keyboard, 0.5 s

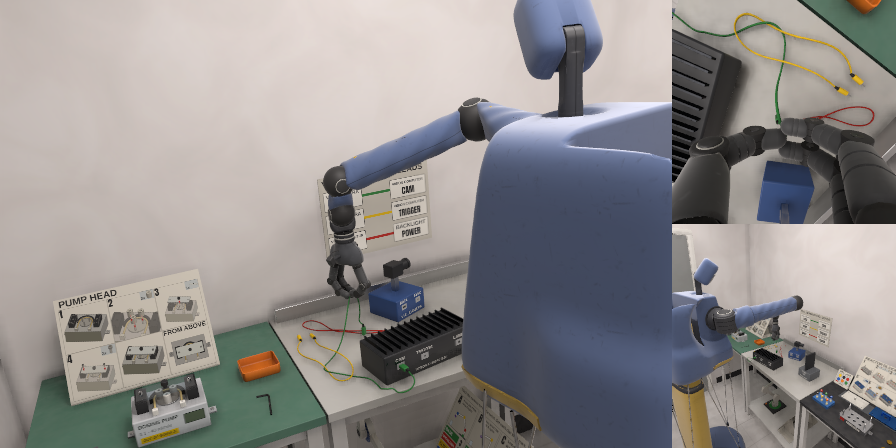R -33 703 1581, 0 100 1, -76 0 66, 0, tips 0 -9 158, 15 5 160, -15 5 160. Base. Camera 860, -3 29 96, 99 11 0

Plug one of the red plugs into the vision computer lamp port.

> a27 f36 s35 e2
